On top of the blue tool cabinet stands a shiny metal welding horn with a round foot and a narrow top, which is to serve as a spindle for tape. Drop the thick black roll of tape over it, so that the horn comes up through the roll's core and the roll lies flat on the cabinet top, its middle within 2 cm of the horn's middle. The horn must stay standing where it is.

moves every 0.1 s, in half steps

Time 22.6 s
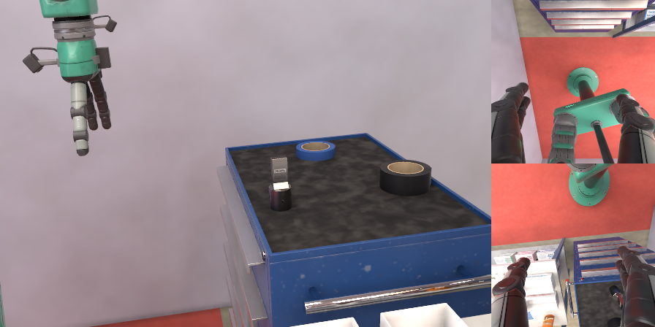C518 R433547446500600500489500599126t500425646i512574647m488574647e370476446 L401541549500600500511500401126t500575645i512426647m488426647e339477546

hold
R507502504501500498500
R518502511501500496500
R537506523502498492500
R560512537503496488500
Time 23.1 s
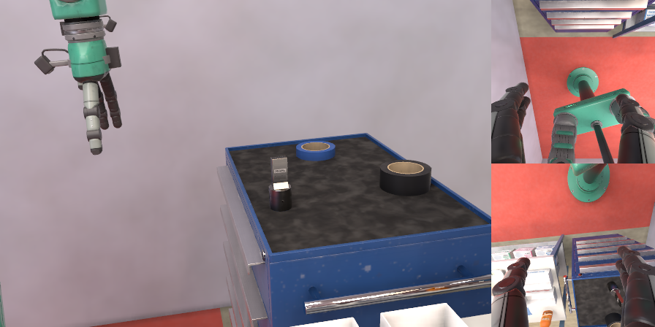C518 R439548450504600501488499599126t500425646i512574647m488574647e372476447 L401541549500600500511500401126t500575645i512426647m488426647e339477546

R576516547502496484500
R585516552503498482500
R593516556505498481500
R593518556505496481500
R593518556504496478500
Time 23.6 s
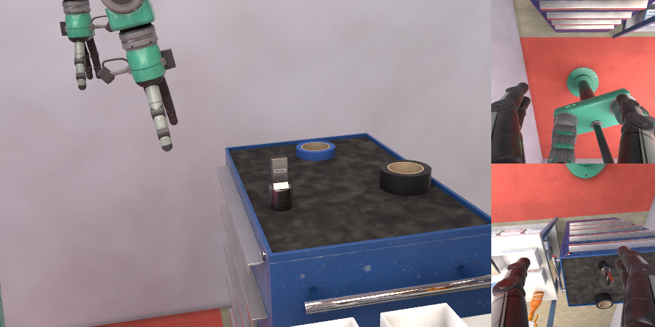C518 R463553465518598504485498599126t500425646i512574647m488574647e386479453 L401541549500600500511500401126t500575645i512426647m488426647e339477546

R592518558504496478500
R593518556504496478500
R593522556506496479500e547522533
R593522556506496479500
R591522554504496478500
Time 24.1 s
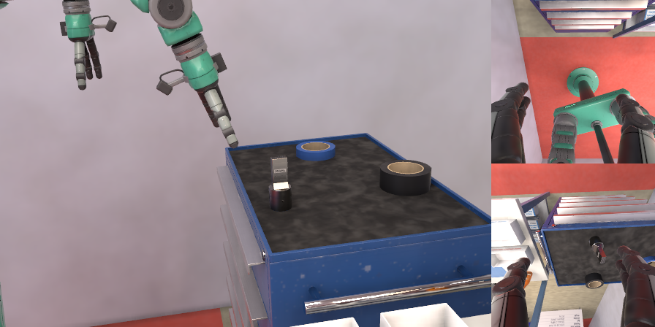C518 R488558480534594509481497598126t500425646i512574647m488574647e401485462 L401541549500600500511500401126t500575645i512426647m488426647e339477546

R593522556504496476500
R593524556506496479500
R593520556506496479500
R593522554504496478500
R593526554504496476500
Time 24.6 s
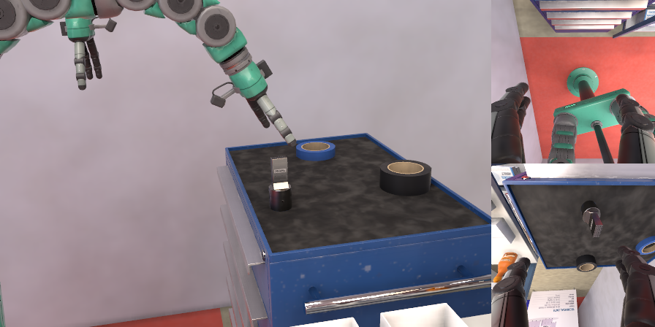C518 R513564495549586514477498597126t500425646i512574647m488574647e416494470 L401541549500600500511500401126t500575645i512426647m488426647e339477546

R591526554504496476500
R593528554506496479500
R594526552506496479500
R594530552504496478500
R592534552504496478500
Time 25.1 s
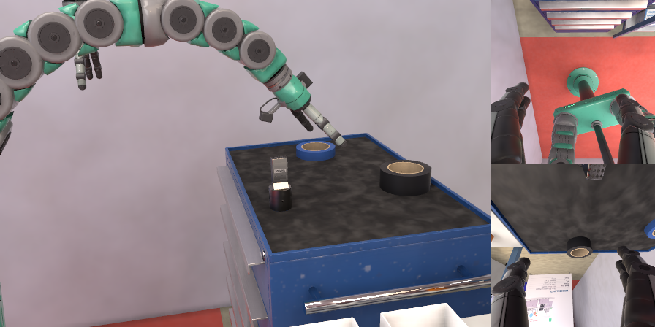C518 R538571510562577518473498596126t500425646i512574647m488574647e433507478 L401541549500600500511500401126t500575645i512426647m488426647e339477546

R592534552506496477500
R590536549506496477500
R589540547504496478500
R587542544504496478500
R575542537505496481500
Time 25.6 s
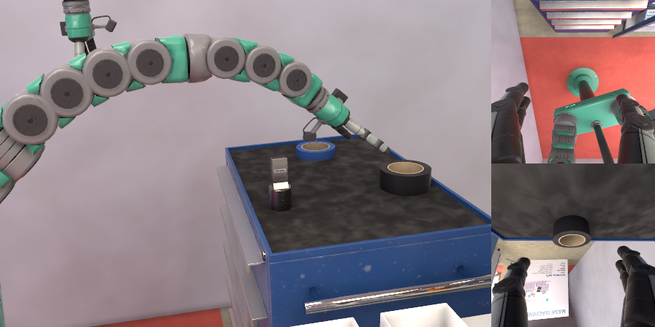C518 R562581522573565524470499595126t500425646i512574647m488574647e450525486 L401541549500600500511500401126t500575645i512426647m488426647e339477546

R555538525505498483500
R535530516503498488500
R518514509502498492500
R507504504
hold
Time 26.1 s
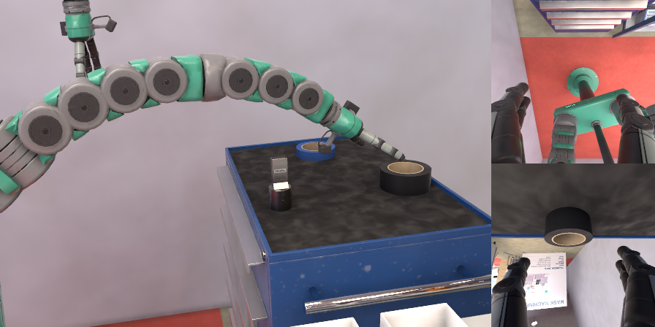C518 R569586526576559526469499595126t500425646i512574647m488574647e456534488 L401541549500600500511500401126t500575645i512426647m488426647e339477546

hold
R500500500
hold
R508504500
R518514501
R532532503
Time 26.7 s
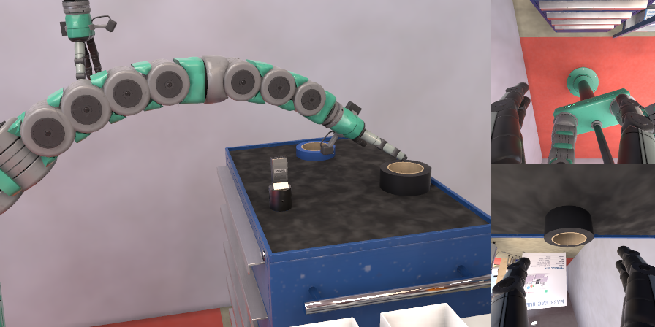C518 R571587526577559526468499595126t500425646i512574647m488574647e458536488 L401541549500600500511500401126t500575645i512426647m488426647e339477546

R544552506498500499500
R547556509
R541556509
R531546508501502496500
R521542506
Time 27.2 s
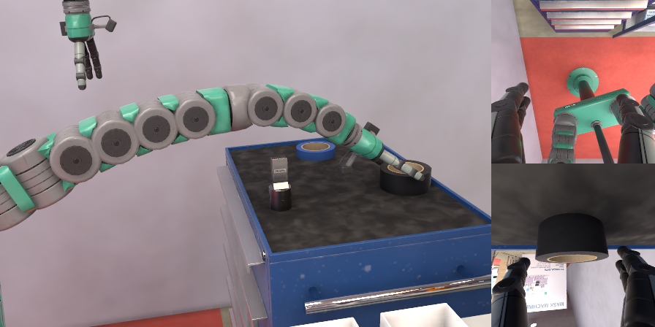C518 R581599528576560525469500595126t500425646i512574647m488574647e468554490 L401541549500600500511500401126t500575645i512426647m488426647e339477546

R515524506
R510514503
hold
R500506500
hold
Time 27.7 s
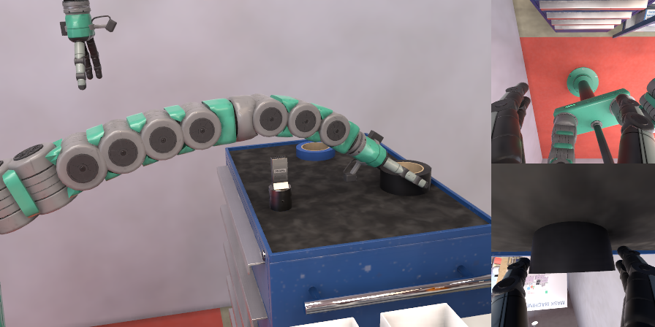C518 R584604528577558525469500595126t500425646i512574647m488574647e470559491 L401541549500600500511500401126t500575645i512426647m488426647e339477546

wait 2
Rt500505500i500495500m500495500
hold
Rt500504500i500496500m500496500
Rt500504500i500496500m500496500
Ri500496500m500496500
